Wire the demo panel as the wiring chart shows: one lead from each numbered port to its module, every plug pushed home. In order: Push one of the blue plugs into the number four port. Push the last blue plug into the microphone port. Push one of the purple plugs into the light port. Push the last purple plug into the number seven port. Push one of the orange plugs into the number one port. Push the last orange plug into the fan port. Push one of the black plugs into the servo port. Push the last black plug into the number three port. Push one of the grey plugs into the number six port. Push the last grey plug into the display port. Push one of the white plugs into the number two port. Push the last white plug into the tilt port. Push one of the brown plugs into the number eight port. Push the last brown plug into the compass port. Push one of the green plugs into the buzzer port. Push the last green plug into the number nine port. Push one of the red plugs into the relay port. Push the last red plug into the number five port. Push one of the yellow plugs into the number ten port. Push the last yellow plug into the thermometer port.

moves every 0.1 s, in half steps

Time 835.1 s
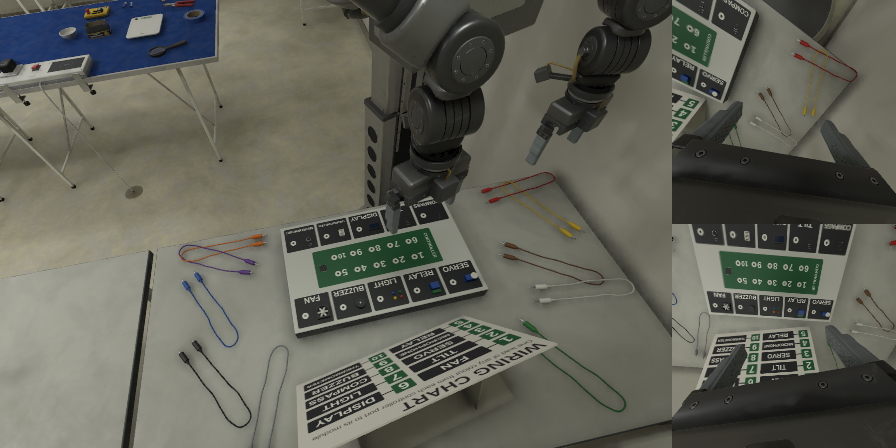C556 R530628338500600500587500549110e483518342 L607639386500600500587500549110e641520404

hold
E509490
E529468
E551444
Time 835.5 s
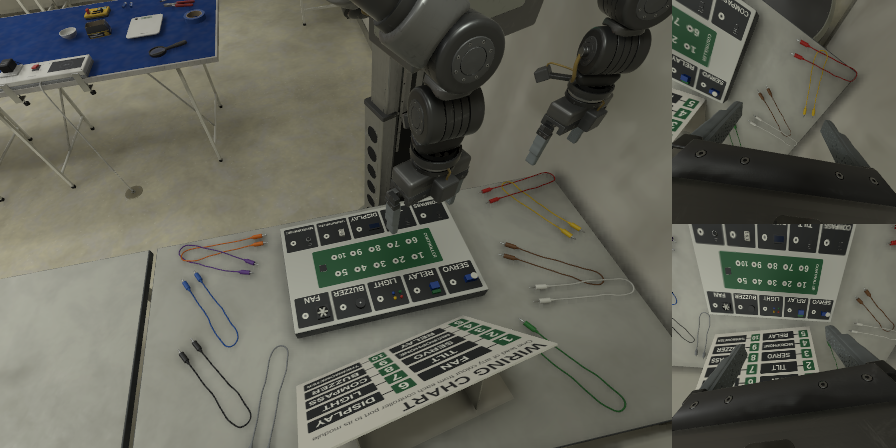C556 R530628338500600500587500549110e483518342 L607639386500600500587500549110e641520404

E561434
E550446
hold
hold
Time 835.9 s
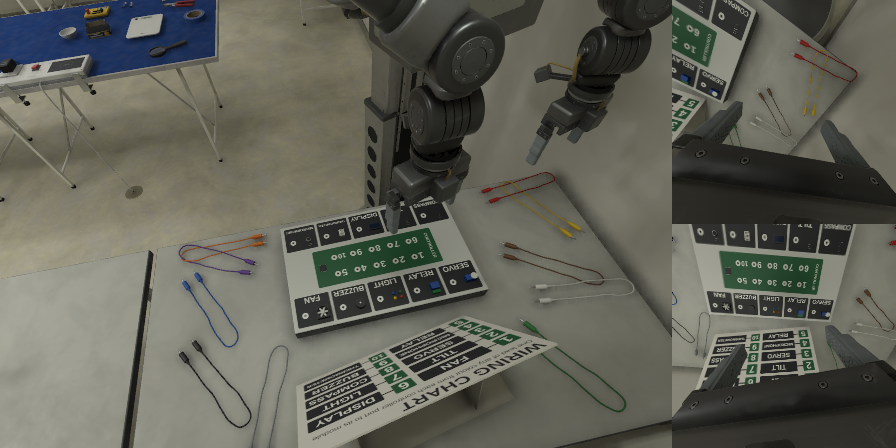C556 R530628338500600500587500549110e483518342 L607639386500600500587500549110e641520404

hold
hold
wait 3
E491498
E468493
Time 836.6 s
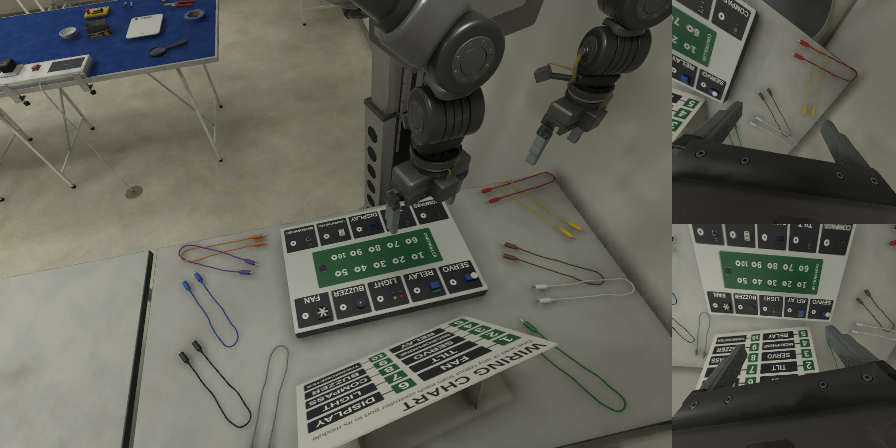C556 R530628338500600500587500549110e483518342 L607639386500600500587500549110e641520404

E436485
E404477
E378470
E362466
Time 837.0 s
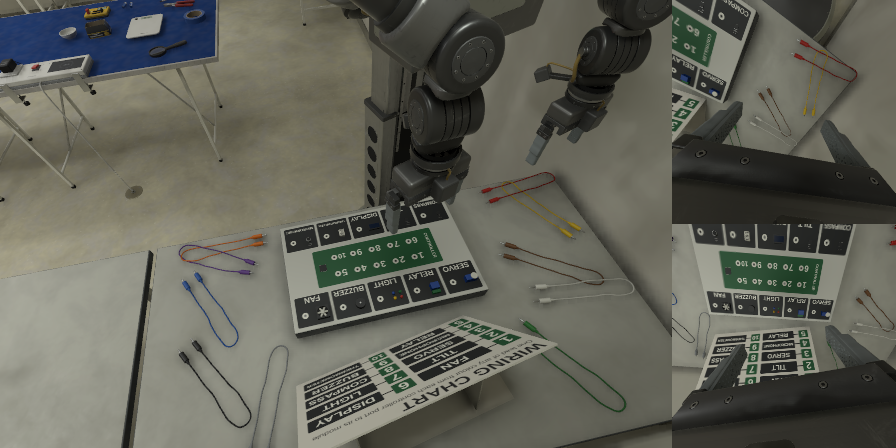C556 R530628338500600500587500549110e483518342 L607639386500600500587500549110e641520404

E358466
E369468
E392474
E424482
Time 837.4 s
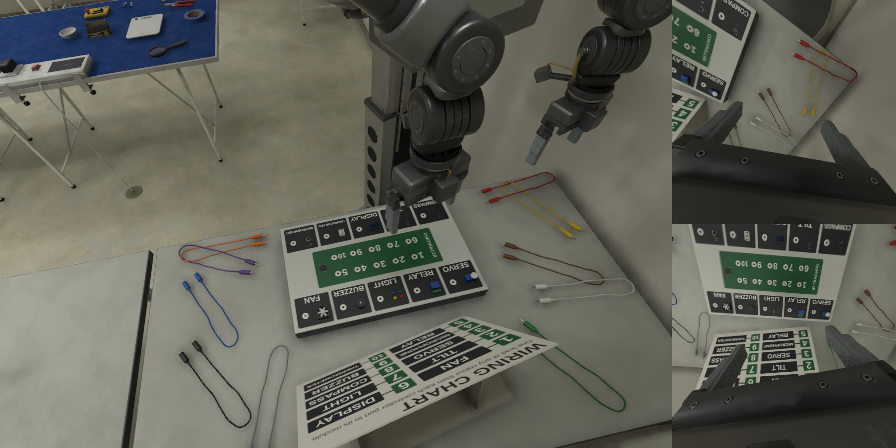C556 R530628338500600500587500549110e483518342 L606639386500600500587500549110e641520404

hold
hold
hold
hold
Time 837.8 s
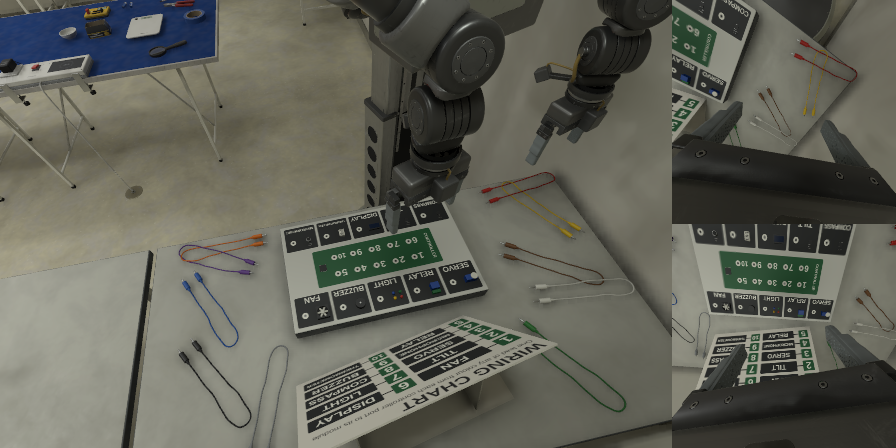C556 R530628338500600500587500549110e483518342 L607639386500600500587500549110e641520404

hold
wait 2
E506501
E524504
E551509
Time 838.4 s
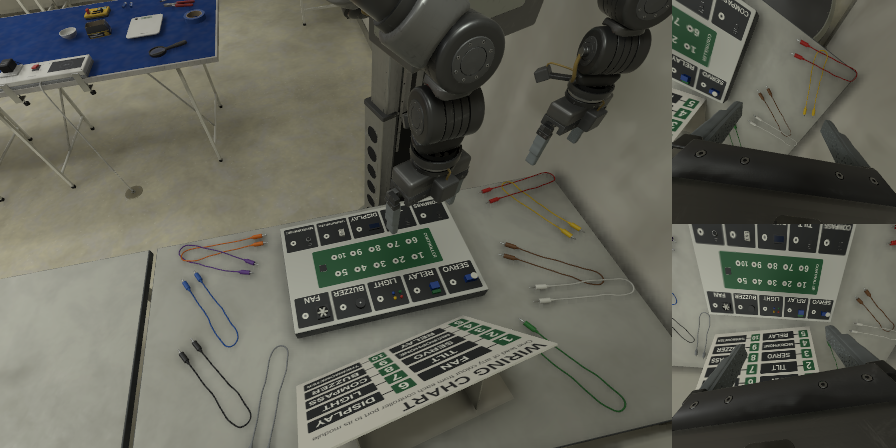C556 R530628338500600500587500549110e483518342 L607639386500600500587500549110e641520404

E583515
E613521
E636526
E651529
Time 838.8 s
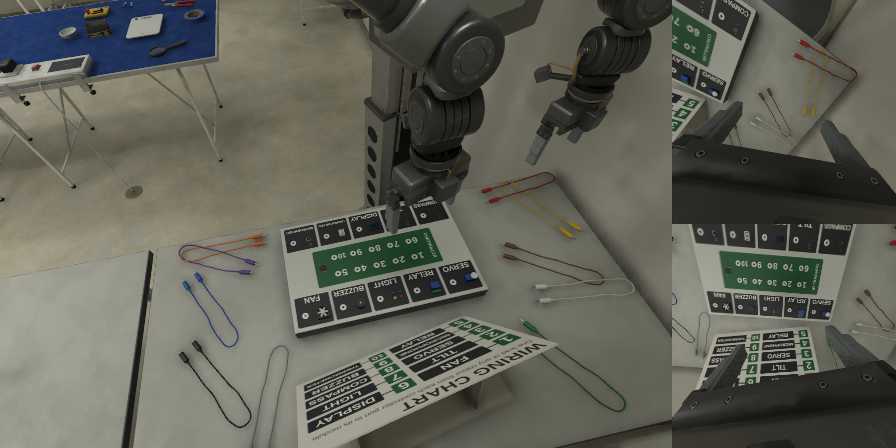C556 R530628338500600500587500549110e483518342 L606639386500600500587500549110e641520404

E656529
E650528
E635525
E612521
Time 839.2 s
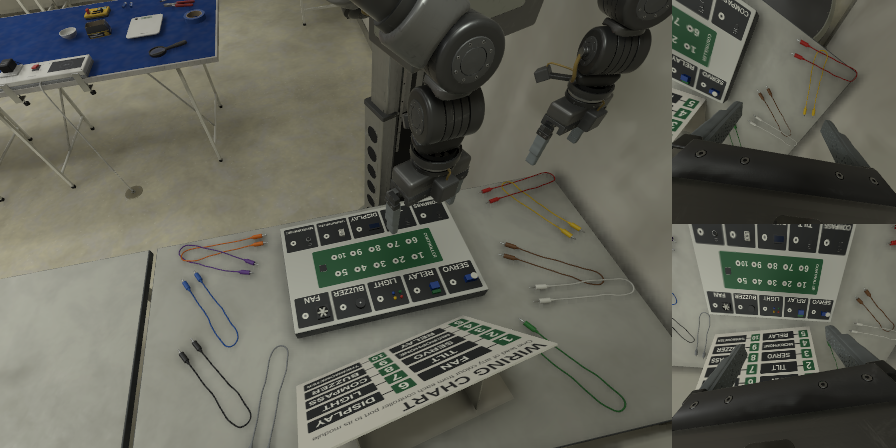C556 R530628338500600500587500549110e483518342 L607639386500600500587500549110e641520404

E581515
hold
hold
hold
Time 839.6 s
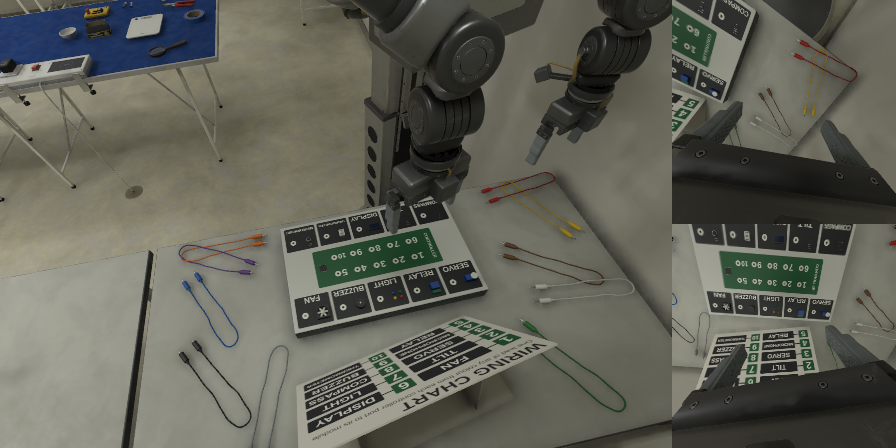C556 R530628338500600500587500549110e483518342 L607639386500600500587500549110e641520404

hold
hold
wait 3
B500500496
B499500491
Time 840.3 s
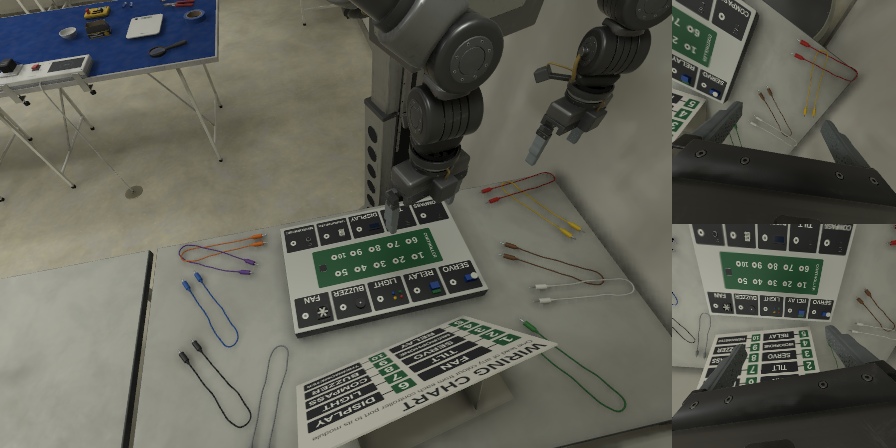C556 R529628339500600500587500549110e483518342 L606639385500600500587500549110e640520403

B499500484
B499500477
R497500501 B498500471
B497500466
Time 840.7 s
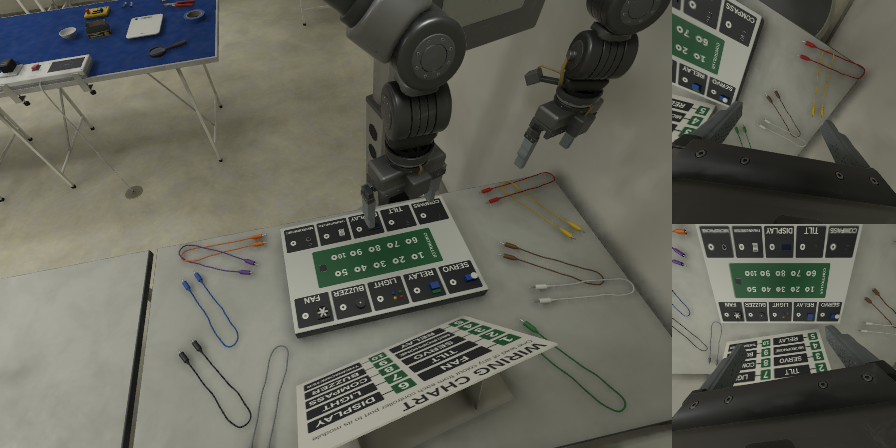C556 R519628341500600500591500542110e475518348 L599639382500600500591500542110e636520399

R497500501 B497500460
B497500454
B496500449
L497500501 B496500445
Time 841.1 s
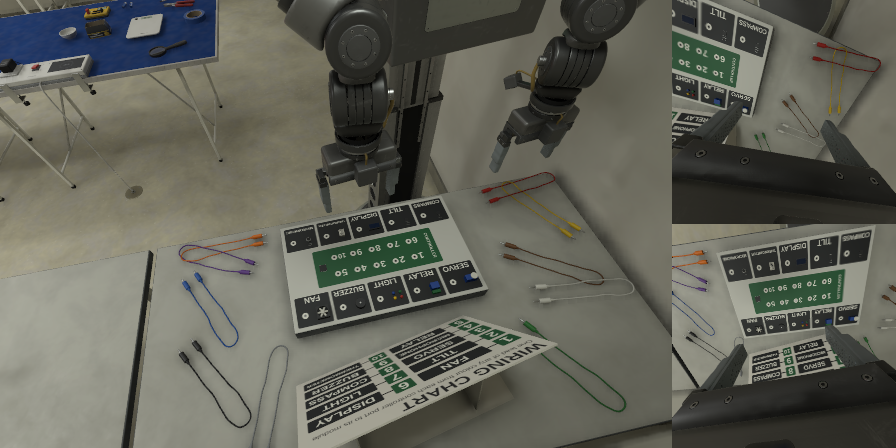C556 R501628349500600500596500529110e458518361 L586639378500600500596500529110e625520390

B496500439
R499498502 B495500435
B495500431
B495500428
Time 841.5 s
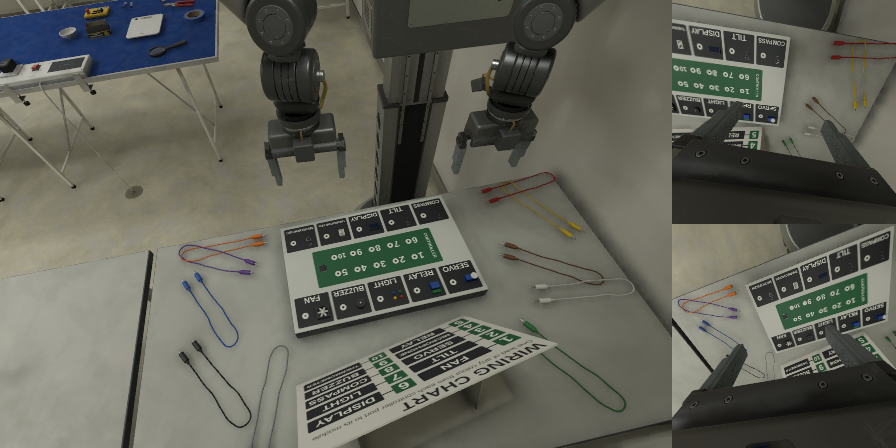C556 R477628365500600500600500509110e438518384 L566639376500600500600500509110e607520379

R500500502 L498498500 B495500425
B494500422
B494500420
B494500417
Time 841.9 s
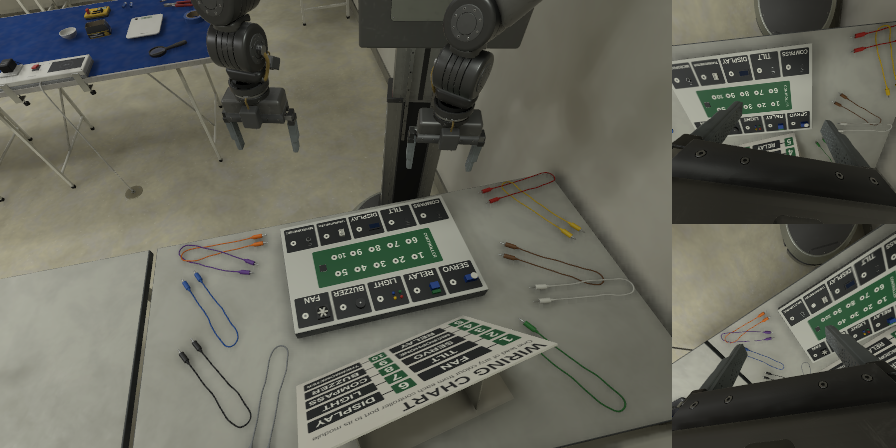C556 R454628389500600500599500485110e421518416 L543639378500600500599500485110e584520372

B494500416
R500498502 B494501416
L502500501 B494501415
B494501415
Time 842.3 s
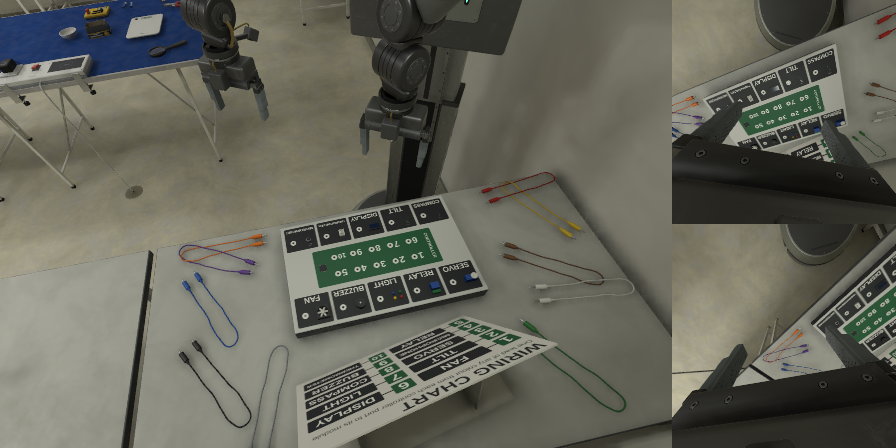C556 R436628420500600500592500460110e411518455 L519639387500600500592500460110e558520370

B494501415
B494501418
B494501418
B494500421
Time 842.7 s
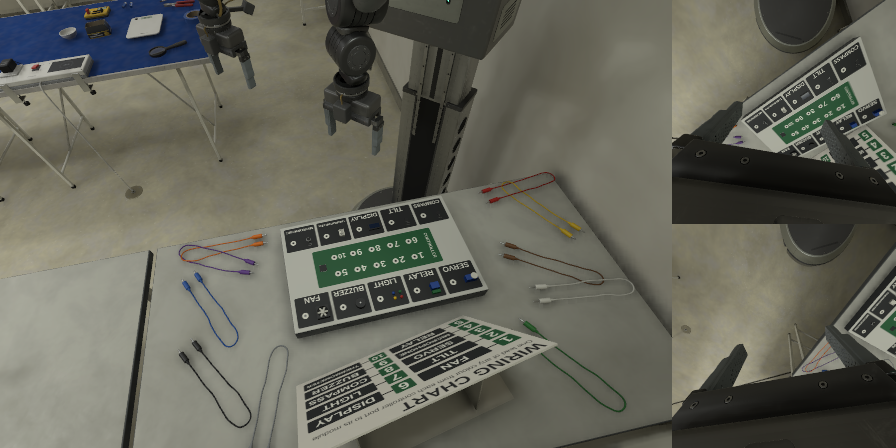C556 R427628454500600500579500438110e412518494 L499639401500600500579500438110e532520375

B494500423
B495500425
B495500430
B495500433
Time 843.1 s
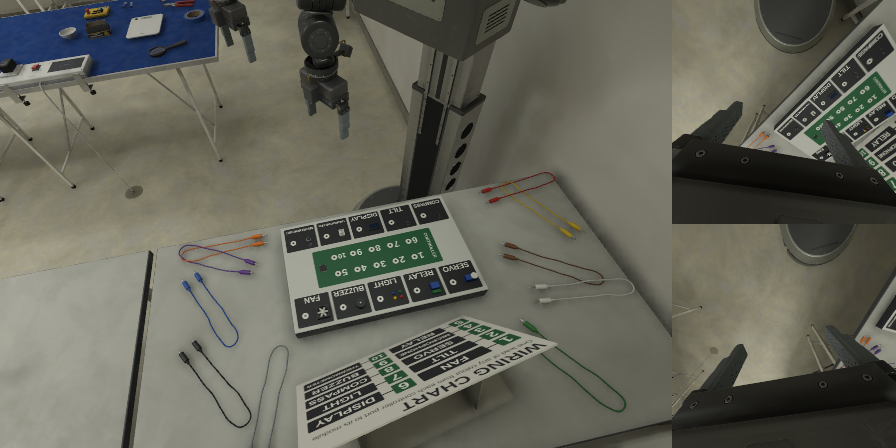C556 R426628485500600500563500422110e420518528 L485639417500600500563500422110e511520385

R501500498 B495500438
B496500443
B496500446
L501500498 B497500452
